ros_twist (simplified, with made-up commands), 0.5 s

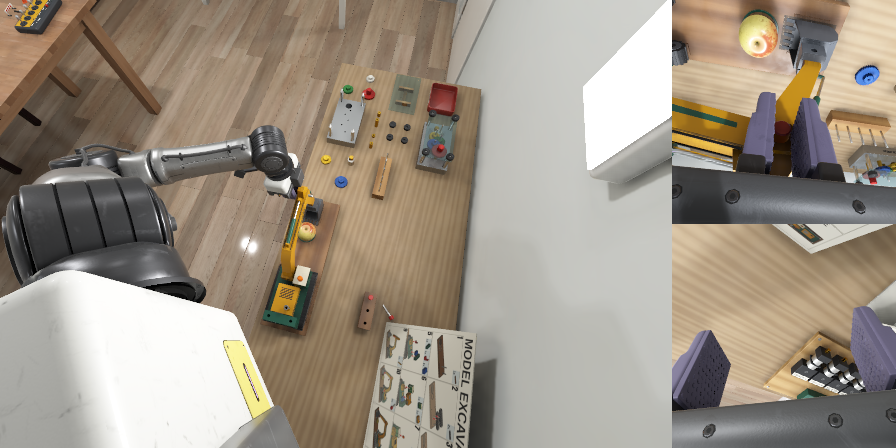R 60 -239 210, -2 -1 -100, 2 -100 1, 94. L 264 425 235, 9 -9 -99, 69 72 0, 16. Base. Head 61 69. Camera 187 49 937, 18 31 -93, 87 -49 0

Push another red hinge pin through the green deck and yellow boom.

right_twist: {linear: {x: 0.000, y: 0.000, z: 0.000}, angular: {x: 0.00, y: 0.00, z: 0.00}}
right_gripper: {position: 0.094}
left_twist: {linear: {x: -0.009, y: 0.009, z: 0.002}, angular: {x: 0.00, y: 0.00, z: 0.00}}
left_gripper: {position: 0.024}
cmd_vel: {linear: {x: 0.000, y: 0.000}, angular: {z: 0.000}}
head: {pan: 0.00, tilt: 0.00}
